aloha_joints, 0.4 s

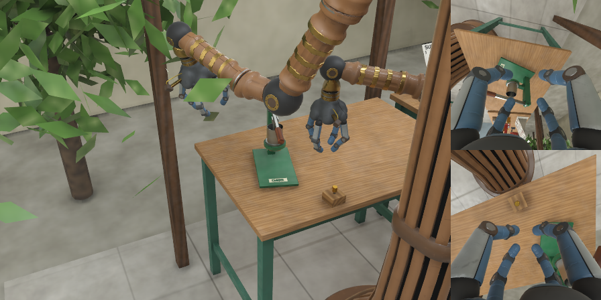R joints -68 -7 22 106 2 -100 30, 379 42 990, 0 0 -100, 96 29 0, 45, tips 0 -32 179, 32 0 179, 0 32 179, -32 0 179. L joints 21 22 -3 87 21 -112 -142, 670 338 1118, 2 -33 -94, 67 70 -23, 80, tips 0 50 179, 50 -1 179, 0 -50 179, -50 0 179. Torso joints 713. Base. Camera -641 1019 1854, 74 -41 -54, -51 -86 -4
[0.358, 0.386, -0.061, 1.519, 0.375, -1.959, -2.473, 0.41, 0.000, 0.050, 0.179, 0.050, -0.001, 0.179, 0.000, -0.050, 0.179, -0.050, 0.000, 0.179, -1.191, -0.116, 0.384, 1.855, 0.039, -1.741, 0.522, 0.23, 0.000, -0.032, 0.179, 0.032, 0.000, 0.179, 0.000, 0.032, 0.179, -0.032, 0.000, 0.179, 0.713, 0.000, 0.000, 0.000]

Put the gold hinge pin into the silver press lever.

[0.358, 0.387, -0.061, 1.517, 0.374, -1.959, -2.473, 0.41, 0.000, 0.049, 0.179, 0.050, -0.001, 0.179, 0.000, -0.050, 0.179, -0.050, 0.001, 0.179, -1.216, -0.201, 0.287, 1.795, 0.057, -1.595, 0.641, 0.23, 0.000, -0.033, 0.179, 0.032, 0.000, 0.179, 0.000, 0.032, 0.179, -0.033, 0.000, 0.179, 0.713, 0.000, 0.000, 0.000]
